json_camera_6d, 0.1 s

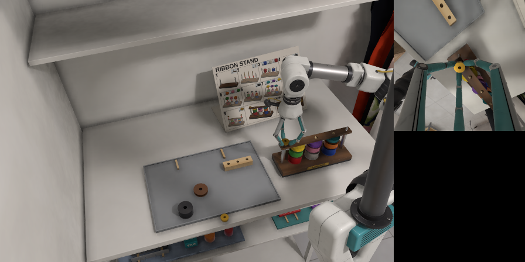R 336 39 1333, 7 71 70, 79 -47 40, 24, tips 0 -17 199, 17 9 199, -17 9 199. Base. Camera 1133, -7 -71 -70
{"arm": {"position": [0.336, 0.039, 1.333], "rotation": [-0.608, -0.526, 0.595, 0.791, -0.467, 0.395], "gripper": 0.024, "thumb": [0.000, -0.017, 0.199], "index": [0.017, 0.009, 0.199], "middle": [-0.017, 0.009, 0.199]}, "base": [0.000, 0.000, 0.000]}

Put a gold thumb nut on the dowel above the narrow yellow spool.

{"arm": {"position": [0.336, 0.044, 1.337], "rotation": [-0.457, -0.600, 0.656, 0.887, -0.362, 0.286], "gripper": 0.008, "thumb": [0.000, -0.003, 0.194], "index": [0.001, -0.003, 0.193], "middle": [-0.002, -0.003, 0.193]}, "base": [0.000, 0.000, 0.000]}
